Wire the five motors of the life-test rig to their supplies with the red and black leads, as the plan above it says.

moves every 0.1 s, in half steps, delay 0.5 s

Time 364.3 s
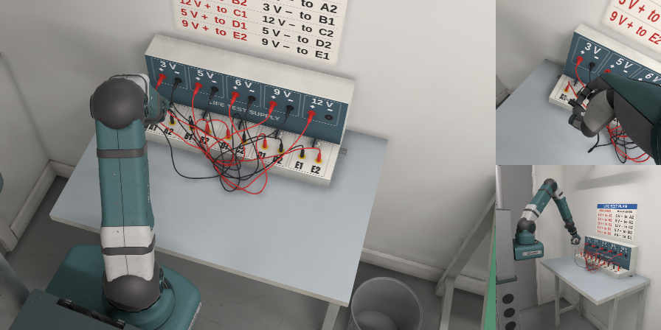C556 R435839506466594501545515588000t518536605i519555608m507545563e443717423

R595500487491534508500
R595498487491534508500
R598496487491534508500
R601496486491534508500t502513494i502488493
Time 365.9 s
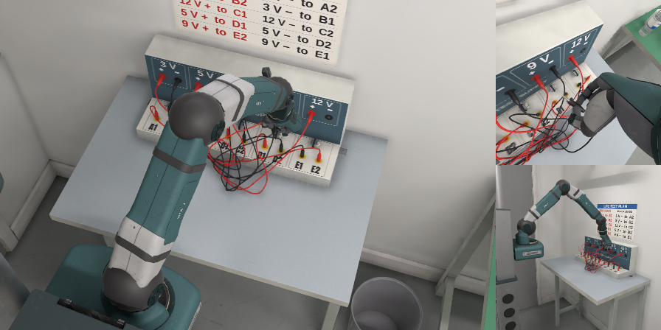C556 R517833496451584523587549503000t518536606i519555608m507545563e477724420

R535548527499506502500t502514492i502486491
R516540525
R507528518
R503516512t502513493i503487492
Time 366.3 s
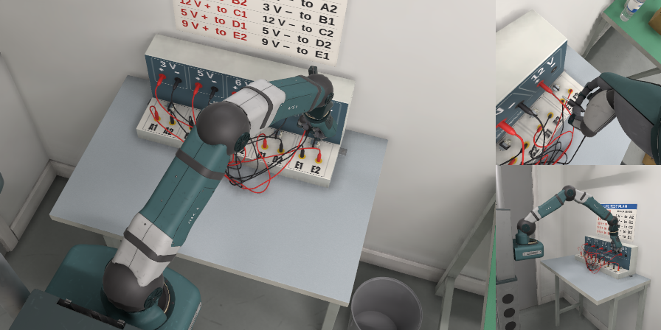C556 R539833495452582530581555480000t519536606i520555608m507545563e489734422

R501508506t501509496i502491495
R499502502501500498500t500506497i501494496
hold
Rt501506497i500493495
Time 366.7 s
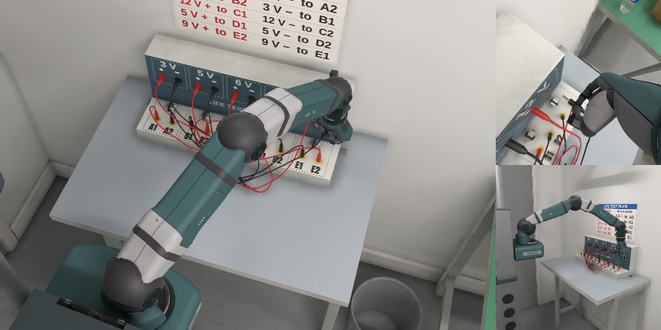C556 R549843500452582531578556474000t519536606i519555608m507545563e496749428

Ri501493496
hold
hold
hold
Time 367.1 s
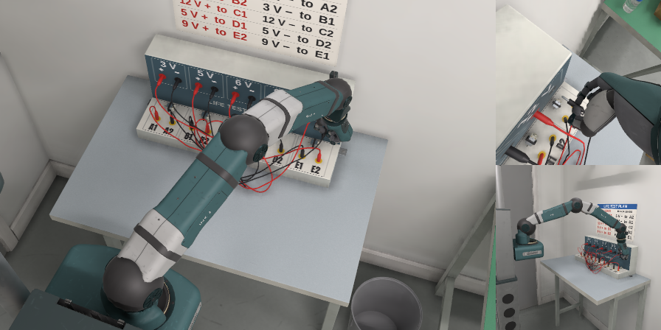C556 R549845501452582532579556475000t519536606i521555608m507545563e496750428

hold
R503502515506496495500
R508502526511494488500
R506502525509494492500
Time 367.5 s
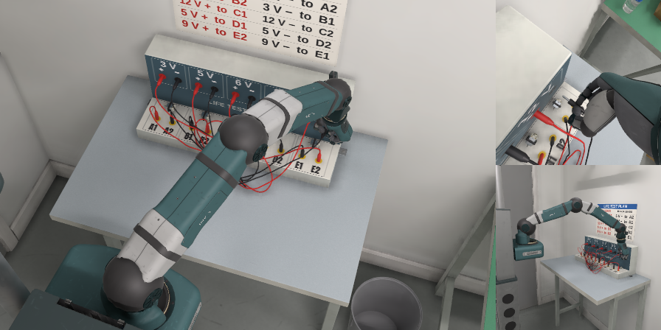C556 R549845501452582532579556475000t519536606i519555608m507545563e496750428

R505500516
R503500510
R501500508
R501498508
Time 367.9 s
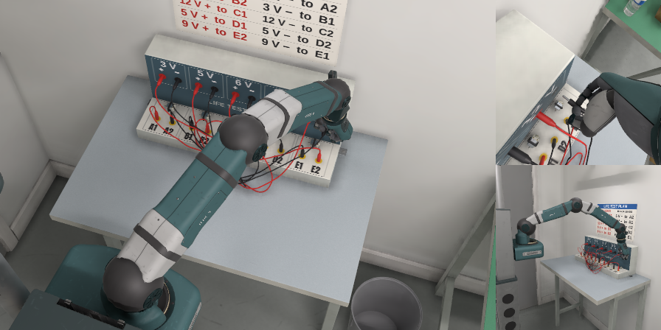C556 R549845503454582534581555478000t519536606i519555608m507545563e496750428

R502496507
hold
Rt501508497i502492495
Rt501509496i502490494
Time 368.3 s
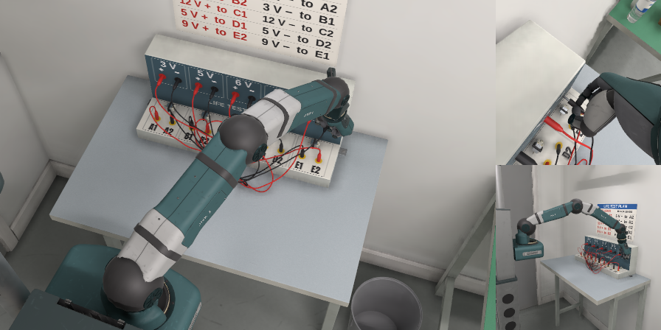C556 R551845506455582535583553481000t519536606i519555608m507545563e496751429

Rt501511495i502489493
Rt501512494i503488492
Rt501511495i502489493
Rt501512494i501487491
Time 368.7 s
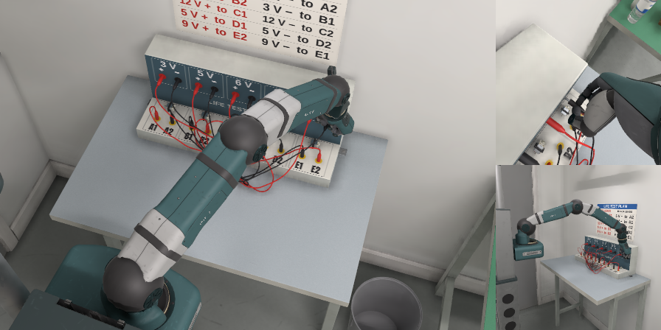C556 R551845507455582535583553481000t519536606i519555608m507545563e496753430

R499500502t501513493i503486491
R500500503500502500500t501509495i502489493m500500499
R501500508498506503500t501510495
R502500517495510506500t500508496i500490493
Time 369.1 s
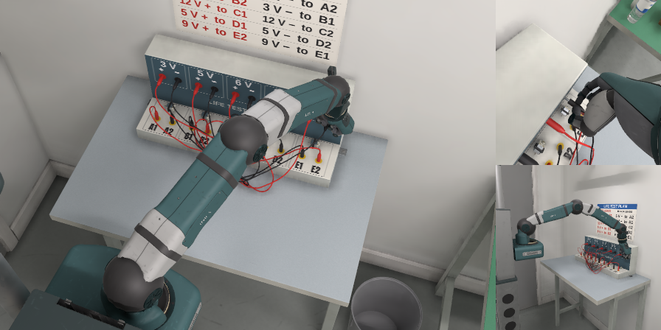C556 R551845507455582535583553481000t518536606i519555608m507545563e496753430

R502498514498508503500t499503499i495495497m500500501
R499498504500504500500t500499500i496501499m500500501
R495500486t502497500i500503500
R492502474t502495500i500505500
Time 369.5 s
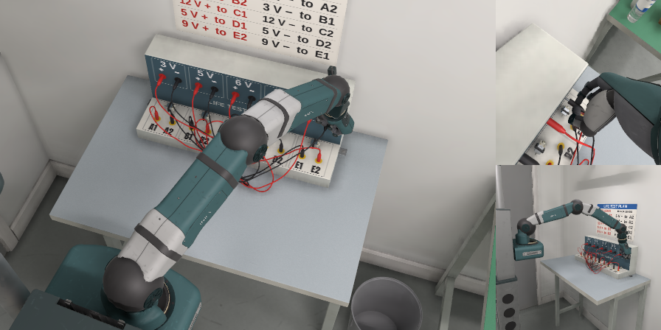C556 R551845508455582535582554479000t519536606i523556609m507545562e496753430

R493500477t500494501i499507500m500499505
R497500490t499504501i500495500m500498512
Rt499504500i500495499
R502500501
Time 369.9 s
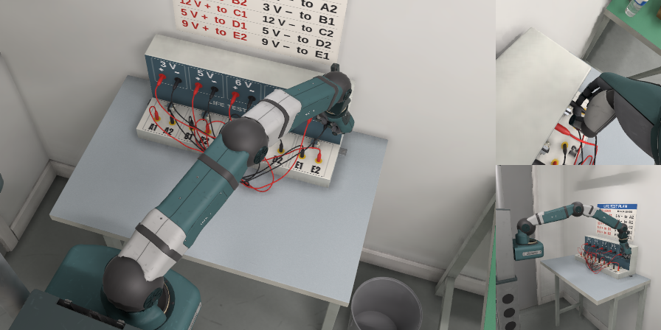C556 R551845509455581536579555475001t517535606i519557608m507545563e496756431

R502498501t500503499i501494499
hold
R500500503t500498500i500500499
Rt501505496i501495496m500500498
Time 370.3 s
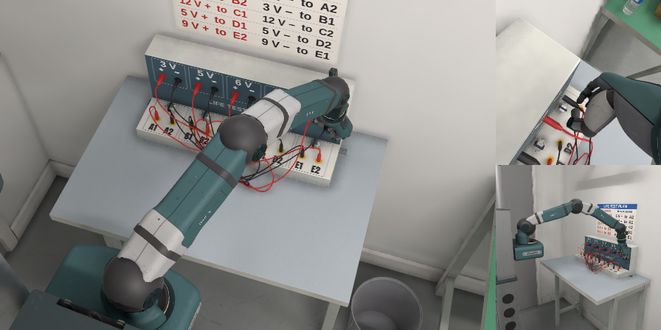C556 R550845505455582536579555475003t518533607i518559609m507543571e496752429

R501500506t502512492i502489492m500500497
R502500507t503517490i503485490m500500497
R503500512m500500497
R505500516t503517490i503483489m500500497
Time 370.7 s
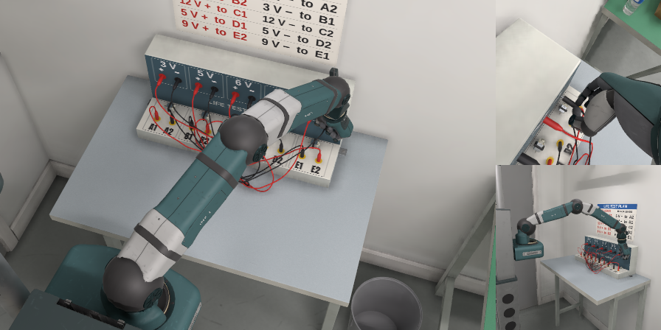C556 R550845505455582536579555475000t517535607i519554609m507543575e496752429

R506500522m500500497
R506500522m500500497
R505498516t504518490m500500497
R504498518
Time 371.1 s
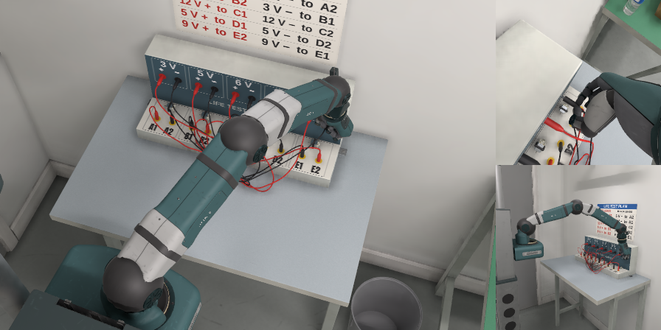C556 R550845506455582536579555474000t517536605i519554607m507543572e496753430

R503500515t504512493i502489492m499500500
R503500512t503501499i500502498m500500502
R503500510t503493501i498511500m500500506
R499500504t503492501i497512500m500500506
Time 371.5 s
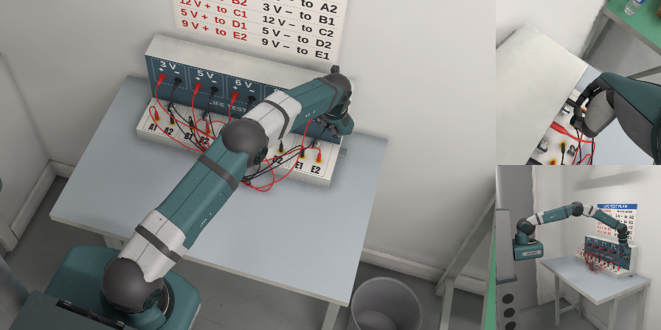C556 R551845508455581536579556474000t515536606i519554608m507543568e496756431

R497502490t502491501i498511500m500500505
R497498485t500496500i499504500
R498500489i500499500
Ri500498500
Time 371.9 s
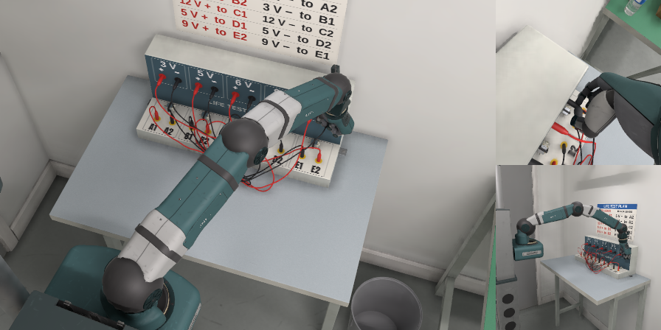C556 R551845509455581537579555474000t515536605i519556607m506543568e496756431

hold
hold
hold
R504486491500502500500t499489501i499512500
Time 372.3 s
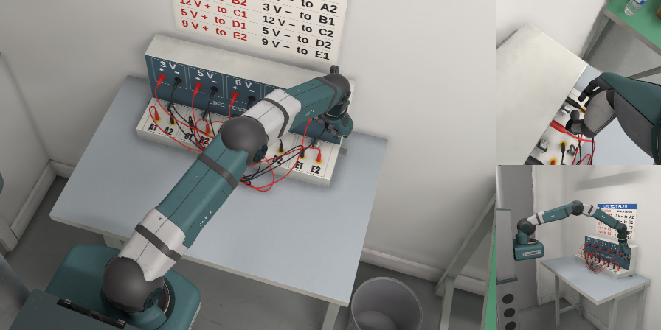C556 R550845507455582536579555475013t517527606i517568607m507543574e496754430

R510468480500504500500t498486503i498514503
R506452462500504500500
R496444446500504500500
R482440431500506500500
R473438424500506500500
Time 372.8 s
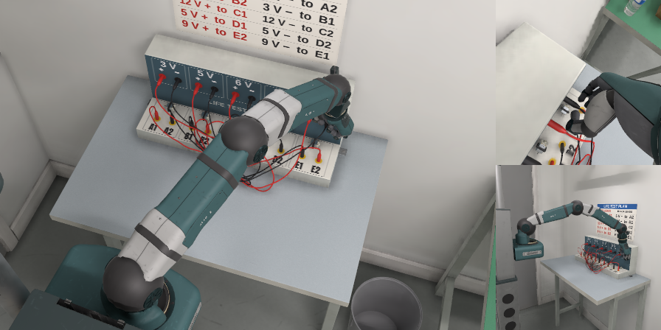C556 R551845507455582536579555475013t517527606i517566607m507543574e496754430

R467442425499504502500
R465448431499504502500
R471456443
R477466455499502502500
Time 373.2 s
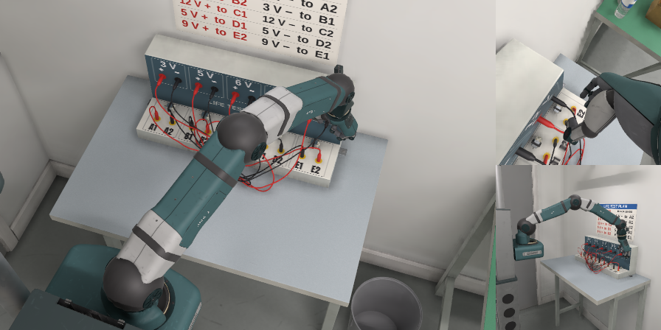C556 R551836500456582538579555472033t515514609i515580610m507543574e495743425

R484476468
R491484478
R496492489499500502500
hold
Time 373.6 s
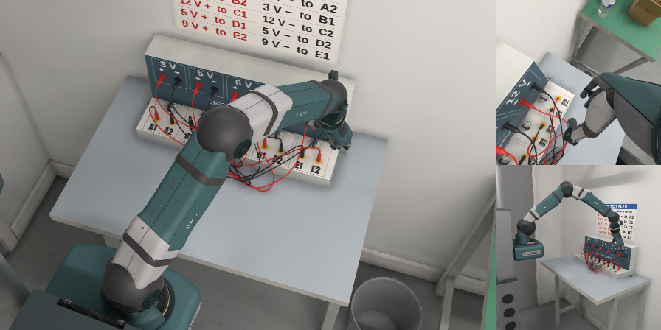C556 R545824484458581540578555469033t515514609i515580610m507543574e487725413

hold
hold
hold
hold
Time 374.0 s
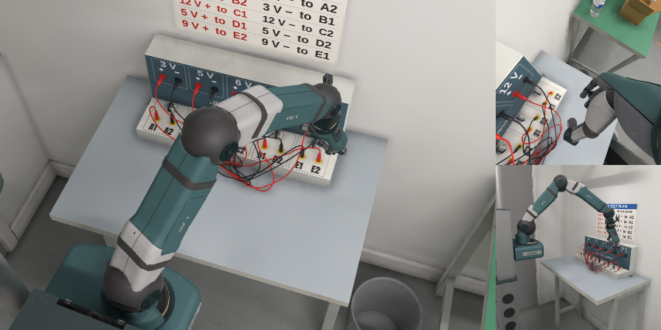C556 R541818477459582540577555468033t515514609i515580610m507543574e482718407

hold
hold
hold
hold
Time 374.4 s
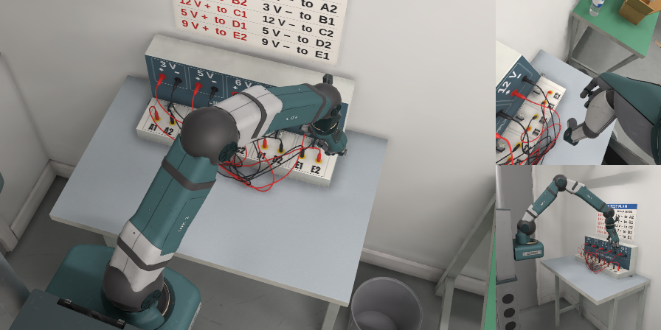C556 R540818476458582540577555468033t515514609i515580610m507543574e482718407

hold
hold
hold
hold
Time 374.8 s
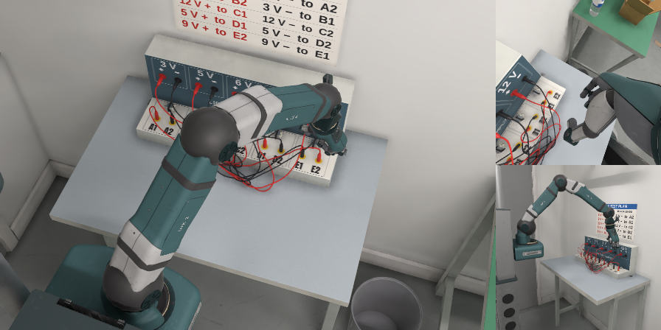C556 R540818476458582540577555468033t515514609i515580610m507543574e482718407

hold
hold
hold
hold
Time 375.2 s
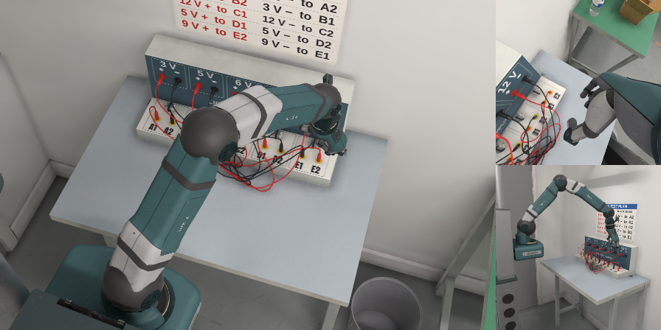C556 R540818476458582540577555468033t515514609i515580610m507543574e482718407

done
